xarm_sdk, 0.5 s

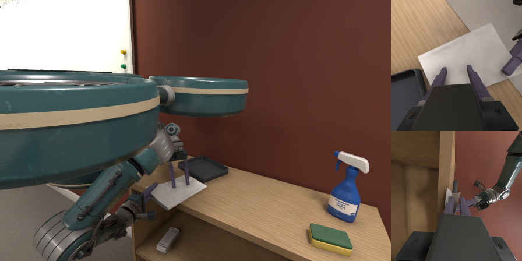R 222 -15 20, 98 21 0, 0 0 100, 14. L 313 -76 15, -23 -37 -90, -85 53 0, 50. Camera -303 -513 459, 82 50 -27, 53 -85 3
right.set_servo_cartesian([222.2, -14.8, 20.2, 89.8, 0.3, 102.0])
right.set_gripper_position(144)
left.set_servo_cartesian([312.7, -75.6, 15.4, -180.0, -25.6, -121.9])
left.set_gripper_position(534)

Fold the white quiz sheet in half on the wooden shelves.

right.set_servo_cartesian([173.1, -24.8, 20.3, 90.1, 0.0, 102.4])
right.set_gripper_position(404)
left.set_servo_cartesian([312.4, -75.7, 10.2, -180.1, -25.1, -121.6])
